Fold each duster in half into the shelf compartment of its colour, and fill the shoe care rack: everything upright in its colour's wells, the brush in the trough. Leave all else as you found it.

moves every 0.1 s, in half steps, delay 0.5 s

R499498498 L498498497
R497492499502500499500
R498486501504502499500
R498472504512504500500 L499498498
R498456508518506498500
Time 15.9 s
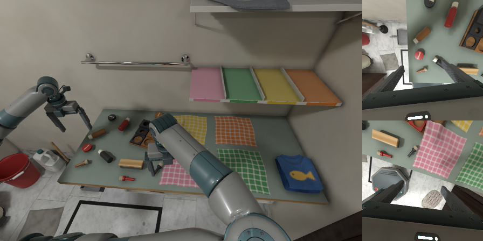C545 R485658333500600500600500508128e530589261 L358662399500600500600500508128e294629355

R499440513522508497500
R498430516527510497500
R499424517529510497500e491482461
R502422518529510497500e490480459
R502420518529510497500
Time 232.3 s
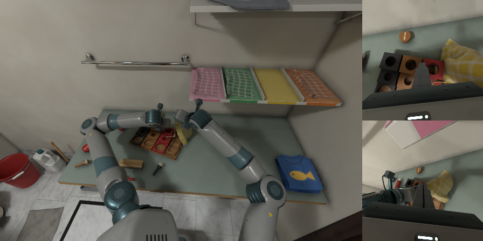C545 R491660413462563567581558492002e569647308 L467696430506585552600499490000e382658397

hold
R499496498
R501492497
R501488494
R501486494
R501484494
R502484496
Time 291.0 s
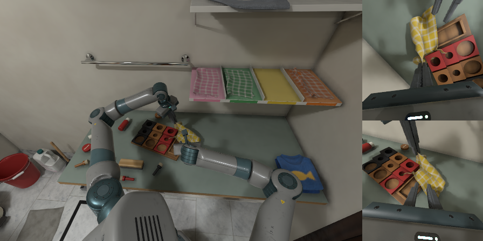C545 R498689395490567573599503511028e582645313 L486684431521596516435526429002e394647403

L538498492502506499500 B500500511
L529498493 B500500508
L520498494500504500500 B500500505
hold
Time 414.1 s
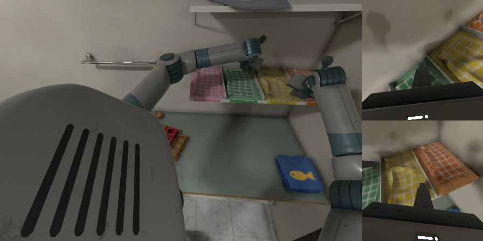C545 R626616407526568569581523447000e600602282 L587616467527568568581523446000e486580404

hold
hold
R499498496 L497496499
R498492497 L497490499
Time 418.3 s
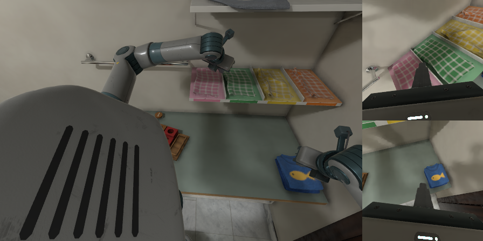C545 R602638325522583551587507451000e619622224 L546601435535568564579515441000e444576413

R476576427487496502500 L467496472499502498500
R478576426487496502500 L467498472
R479574425487496502500 L469498470499502498500
R479570428488496503500 L469498475499500498500
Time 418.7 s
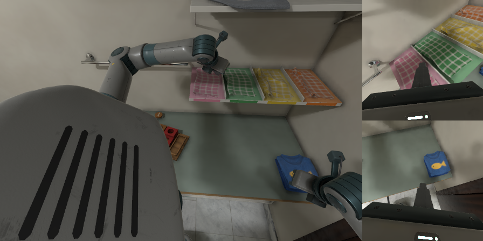C545 R598651312520587545588505452000e618628212 L541601430537568564579513440000e439576413

R482560436489496502500 L473498477499500498500
R485546448491498501500 L478498481497500499500
R487534463 L484500487
R493518478 L490500492
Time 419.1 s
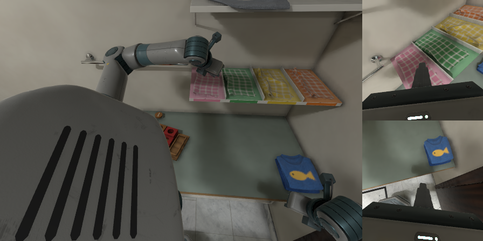C545 R594664299518590539589502454000e615632201 L535601425538568563579512440000e434576413

R495508489498500501500
hold
hold
hold
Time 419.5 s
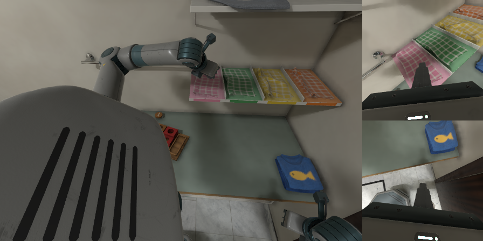C545 R592673290517592534590500455000e613635192 L531601422538568562579511439000e430576412

hold
hold
R498498501 L497498499
hold
hold
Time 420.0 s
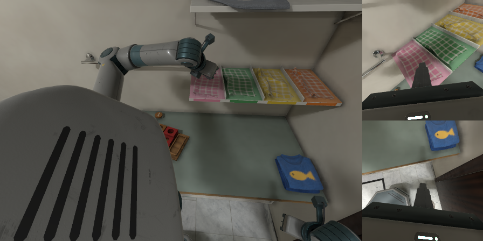C545 R591675289516593534590500455000e612635191 L531601422538569562579511439000e430576412

hold
L499498498
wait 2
B498503503
B493511513
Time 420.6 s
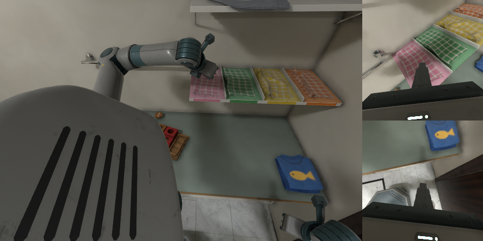C545 R591675289516593534590500455000e612635192 L531601422538569562579511439000e430576412

B484522527
B476532540
B470541550
B466546557
B464548559
B465547559
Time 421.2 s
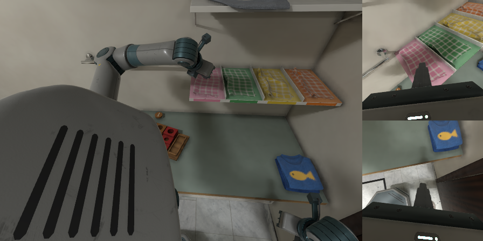C545 R586675295514593535591501459000e609635199 L520601425535569564581512443000e418576412

B468543554
B472536546
B479527535
B488517522
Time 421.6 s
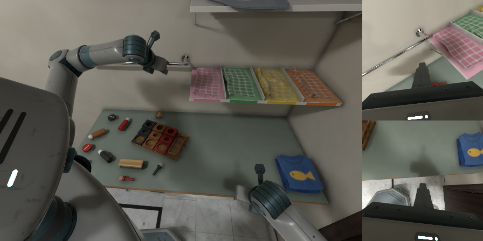C545 R551674320509593536597500475000e592635228 L464601438525569568590511457000e368576407

hold
hold
R504502499
hold
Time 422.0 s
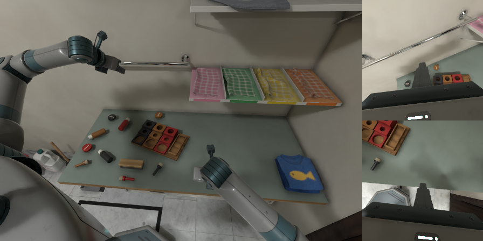C545 R520674335505593537599500488000e574635250 L418601440516568571595510470000e328576397

hold
hold
hold
hold
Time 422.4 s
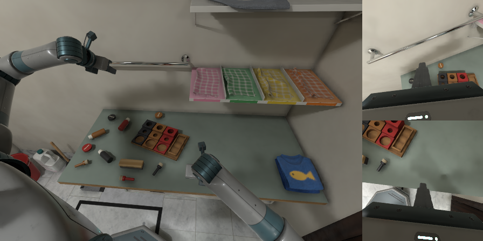C545 R519675337503593537599501490000e572635253 L416601440514569571595511471000e324576395

hold
hold
hold
L496510498497500499500
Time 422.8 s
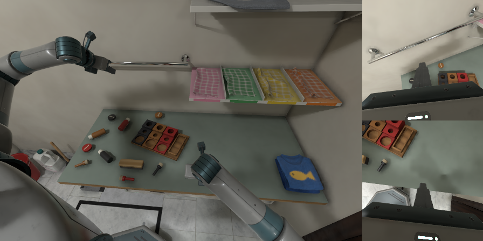C545 R518675337504593537599500490000e572635253 L414601440514568572595511471000e323576395

L493524500493500500514
L489548502487502502509
L483566504481502503500
L479584504476502504506
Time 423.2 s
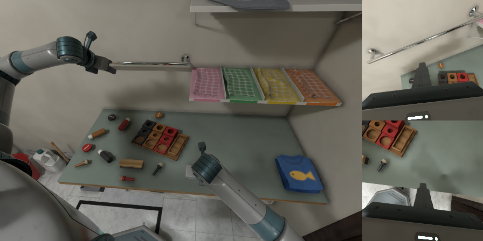C545 R518675337503593537599500490000e572635253 L415601440514569571595511471000e324576395

L477596505473502503513
L477602505472502504500
L478604507470504505507e487526494
L480604506470504505500
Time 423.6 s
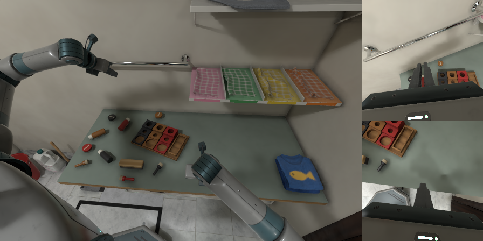C545 R518675337503593537599500490000e572635253 L413608440514573567595510470008e322579395

L482606505469504504506
L482604505471502503500
L482602505471502503507
L480598506472502504500
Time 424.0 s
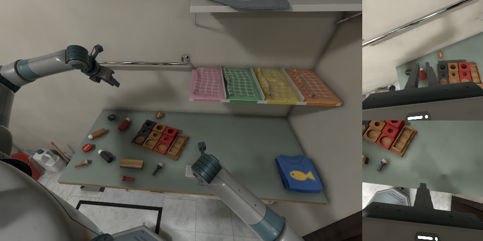C545 R518675337504593537599500490000e572635253 L409625442513584553594507467028e319585393

L478596507470502505506
L479592509469500508500
L482588509468498509505e540520521
L486584512467498512500
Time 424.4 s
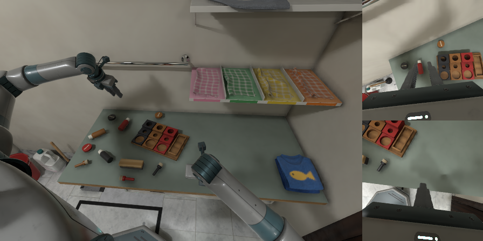C545 R518675337504593537599500490000e572635253 L406644443512592537594502465041e318590393

L489580512467498512506
L489578512466498513500
L489578512466498513506
L489576512467498512500
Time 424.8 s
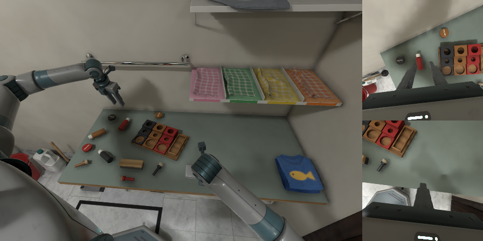C545 R518675337504593537599500490000e572635253 L403660445508598519593500464052e321595395

L489572512468498514504
L489566512470496513500
L490558514474498512500
L491546511479498509500
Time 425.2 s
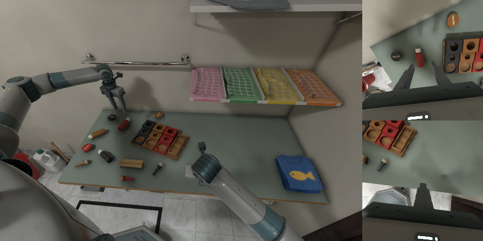C545 R518675337504593537599500490000e572635253 L401675448500600498594499465064e332599400

L492532505486498507500
L494518502
L497506499498500501505
hold
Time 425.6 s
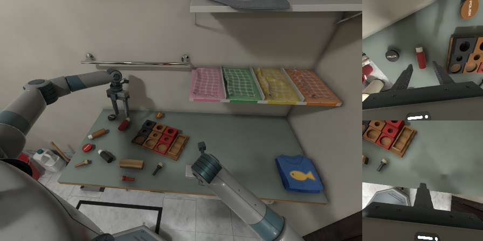C545 R518675337504593537599500490000e572635253 L399687450493597479594499467068e346605403

L501498497500500500497
hold
hold
hold
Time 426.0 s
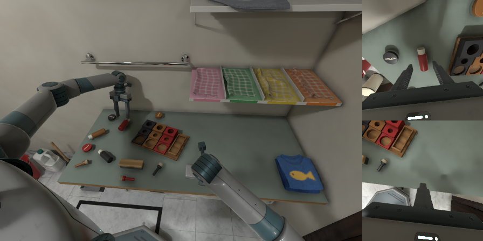C545 R518675337504593537599500490000e572635253 L398691451491596472595500468073e353608404

hold
L499504498
L501510497503500501503
L499522496
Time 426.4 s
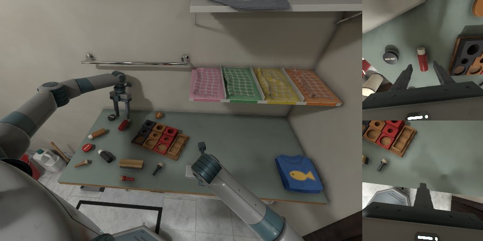C545 R518675337503593537599500490000e572635253 L398691451491595472595500468070e353609405

L501534494500500500494
L500544493500500500500e518520498
L501550494500500500497e523522499
L499548496
L499544496
L499534496
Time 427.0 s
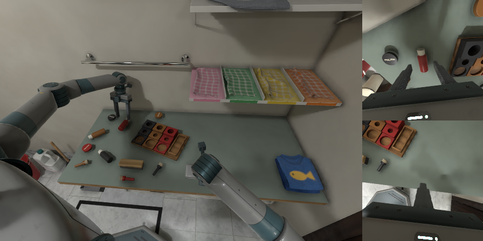C545 R518675337504593537599500490000e572635253 L398694451491596473595500468073e353610404

L499522496
L499512496
hold
hold
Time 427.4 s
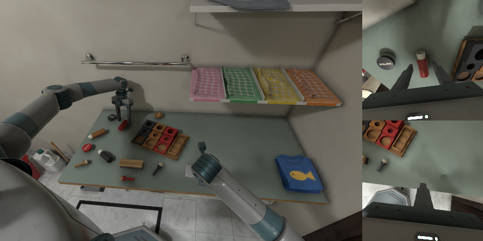C545 R518675337504593537599500490000e572635253 L398703451491596472595500468066e356614404

hold
L499496498500500500460
L499496498500500500460
L499496498500500500460
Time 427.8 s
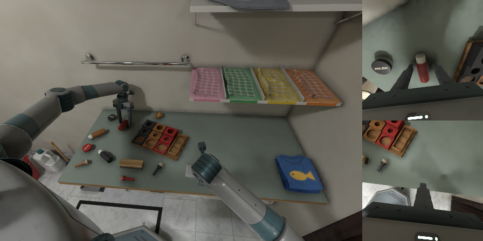C545 R518675337504593537599500490000e572635253 L398707450491596472595500468066e356616404

L499498498500500500490
L499498498500500500490
L501498497500500500490
hold
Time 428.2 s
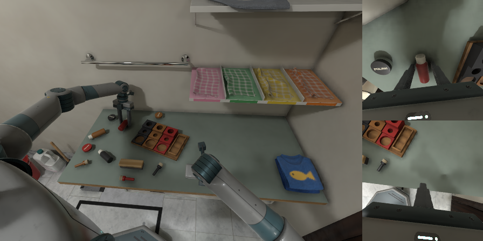C545 R518675337504593537599500490000e572635253 L398707450491596472595500468037e356616404

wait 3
L499486498
L501476497
L502458496503500501500
L506446494504500499500
L514440493511502495500
L522442490521502491500
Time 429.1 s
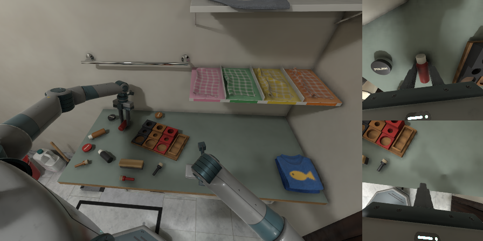C545 R518675337504593537599500490000e572635253 L398707450491596472595500468037e357616404

L530448487527502487500
L534452487530502487500e440468489
L536454486529502486500
L538454485529502486500
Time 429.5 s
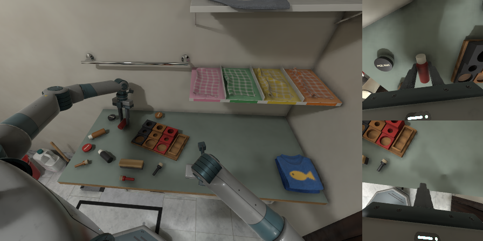C545 R518675337503593537599500490000e572635253 L399700450491596474595501468037e352612404

L538454485531502485500
L538452485532502486500
L538454485532502486500
L537454487530502487500
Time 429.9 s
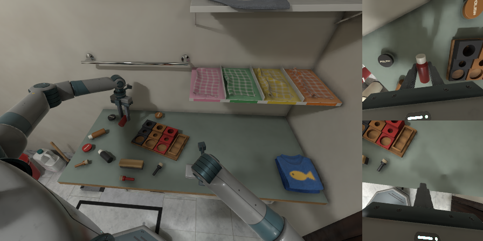C545 R518675337503593537599500490000e572635253 L404692449497599490594500466037e341606402

L541456485529502486500
L542458484529502486500
L550466481532502486500
L561474479532502486500
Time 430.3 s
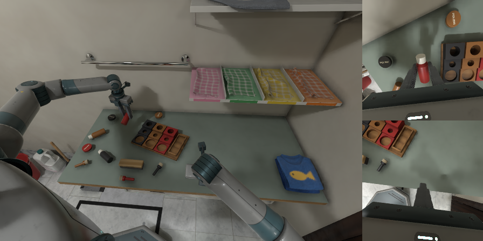C545 R518675337503593537599500490000e572635253 L410684446504599509594499465037e333603400

L569486478532502486500e522512507
L576492477532502486500
L578496477532504486500
L578496477532504486500
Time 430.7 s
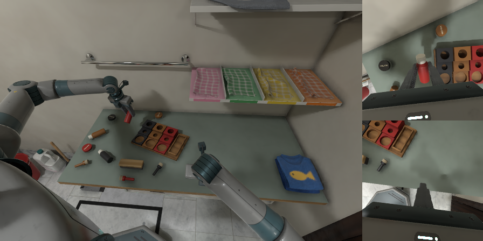C545 R518675337503593537599500490000e572635253 L417677444512596527593498464037e329602398

L579496479532502486500
L578498477532502486500
L580496476532502486500
L580496476532502486500e565544508
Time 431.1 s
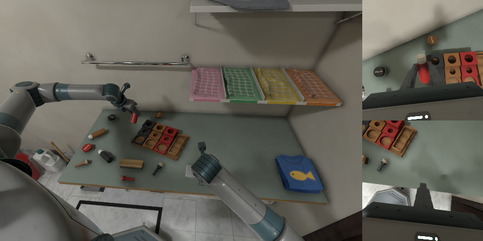C545 R518675337504593537599500490000e572635253 L429675441520588544593498463037e334605399

L579494474532502486500
L577494475532502486500
L574494475532502486500
L574492478532502486500
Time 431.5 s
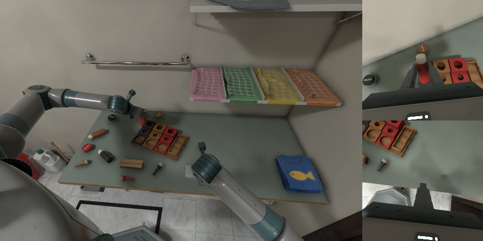C545 R518675337504593537599500490000e572635253 L443675438527576559592498461037e342613401

L574494478532502486500e572550493
L574496475532502486500e574552489
L573498473534504487500e575550487
L569502474532502486500e570550483
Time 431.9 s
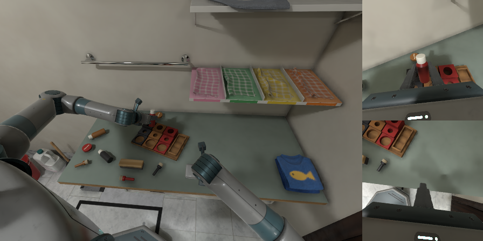C545 R518675337503593537599500490000e572635253 L457675434533562572591499459037e354621401

L555512478527502490500
L539522484517502493500
L522526490509502496500
L511524495
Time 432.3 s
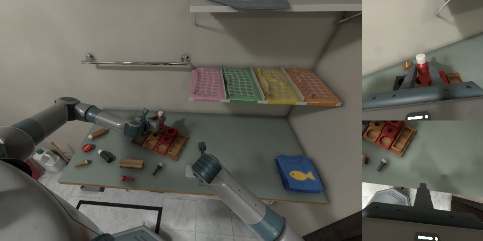C545 R518675337504593537599500490000e572635253 L470674431538545581591499458037e366630400

L503516498
hold
hold
hold
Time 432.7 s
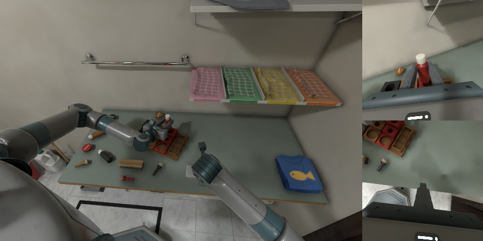C545 R518675337503593537599500490000e572635253 L479677427541530586590500457037e375637397

hold
hold
L497498499
L496498501
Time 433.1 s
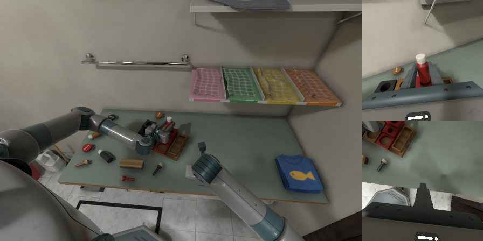C545 R518675337503593537599500490000e572635253 L480680427541529586590500457037e375639396

hold
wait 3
L499502498
L498506497
L499510496
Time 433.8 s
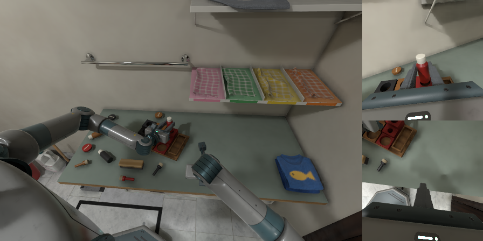C545 R518675337503593537599500490000e572635253 L480680427541529586590500457037e375638396

L499512498
L499512498
L499512498
L499510498e506504498
L497510499e506502498
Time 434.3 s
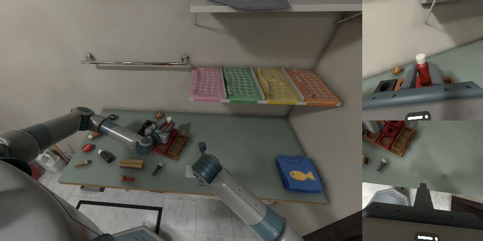C545 R518675337503593537599500490000e572635253 L480681427541529586590500457037e375639396

L497512499e504502499
L497512499
L500514500
L500512500
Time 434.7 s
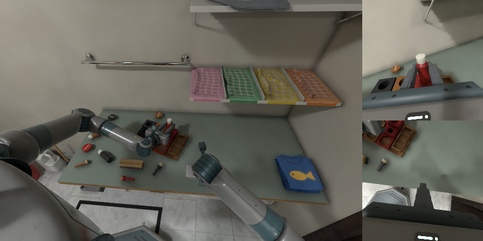C545 R518675337503593537599500490000e572635253 L480684427541529586590500457037e375641395

L500512500
L497512499
L496512498
L496514498
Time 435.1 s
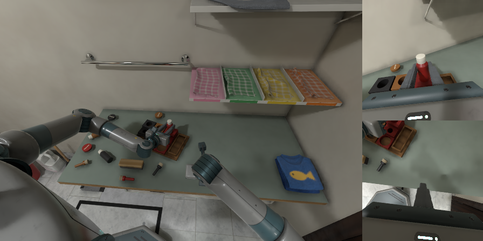C545 R518675337503593537599500490000e572635253 L480686427541529586590500457037e375641395

L498512497
L499512498
hold
hold
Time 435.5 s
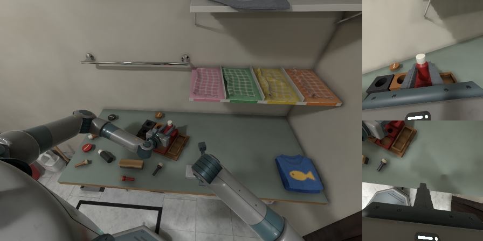C545 R518675337503593537599500490000e572635253 L480689427541529586590500457037e375642394

hold
L499500498500500500514
hold
hold
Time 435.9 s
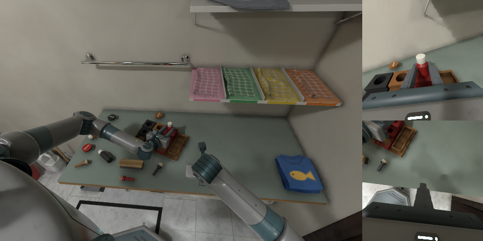C545 R518675337503593537599500490000e572635253 L480691427541529586590500457037e376644393

hold
hold
hold
L493490490
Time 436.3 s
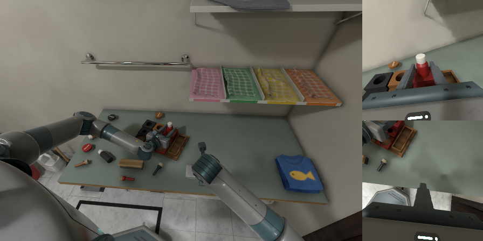C545 R518675337503593537599500490000e572635253 L480691427541529586590500457051e376644393

L488480479e498494504
L480466463e492492505
L473454451e487490506
L458448444e477490505
L446448447500500500505e466488506
L430462462496504505500e440476511
L417478480489508509500e415464513
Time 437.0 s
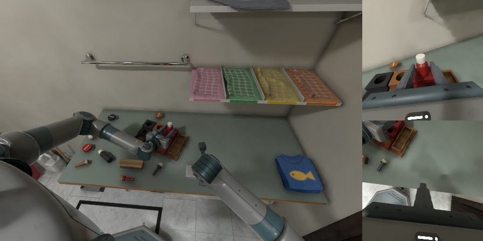C545 R518675337503593537599500490000e572635253 L479689425541529586590500457051e375643394

L404492496486510512500e393452513
L397500503484512513500e381444509
L391502509483512514500e372436503
L390504510483512514504e367430494
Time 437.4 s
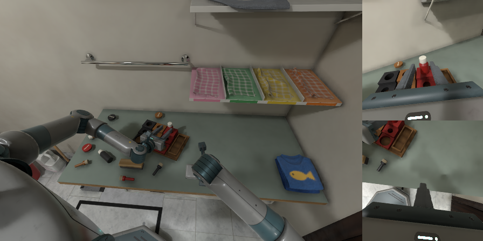C545 R518675337503593537599500490000e572635253 L472681416542530586590500456056e369641395

L388504512483514514500e368424484
L390504510483514514500
L387504510483514514500
L387504510483512514500
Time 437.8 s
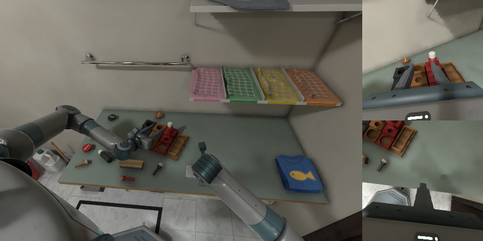C545 R518675337503593537599500490000e572635253 L456680415545539580587503450056e349632397

L386504508483512514500
L387502510483512514504
L387502510484514515500
L388502512483514514500
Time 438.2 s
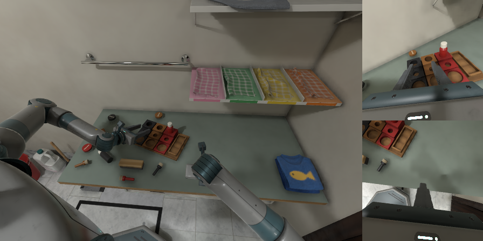C545 R518675337503593537599500490000e572635253 L437681417547551572582504443060e326619393

L387504510483514514500
L387502507483512514500
L387500507483512514500
L390498508483512514504
